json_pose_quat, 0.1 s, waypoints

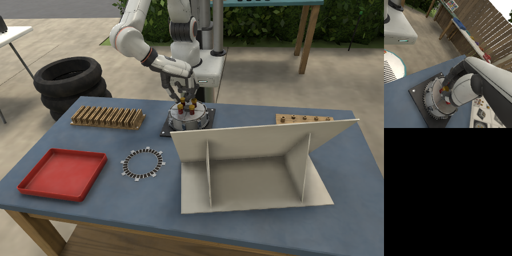R 505 83 104, 5 11 -99, -44 90 8, 14, tips 21 48 176, 33 83 178, 9 84 177, -14 57 93, -30 55 84. Base. Camera 1304 316 636, -75 -19 -64, -19 98 -7
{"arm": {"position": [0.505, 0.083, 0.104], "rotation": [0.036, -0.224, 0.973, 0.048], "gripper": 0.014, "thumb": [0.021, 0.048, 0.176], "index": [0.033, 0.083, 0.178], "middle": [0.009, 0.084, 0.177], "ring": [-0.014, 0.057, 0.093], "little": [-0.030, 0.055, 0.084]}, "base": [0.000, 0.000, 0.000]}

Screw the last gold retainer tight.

{"arm": {"position": [0.505, 0.082, 0.100], "rotation": [0.034, -0.221, 0.974, 0.043], "gripper": 0.000, "thumb": [0.024, 0.076, 0.166], "index": [0.031, 0.071, 0.174], "middle": [0.008, 0.073, 0.172], "ring": [-0.014, 0.058, 0.091], "little": [-0.029, 0.056, 0.081]}, "base": [0.000, 0.001, 0.000]}
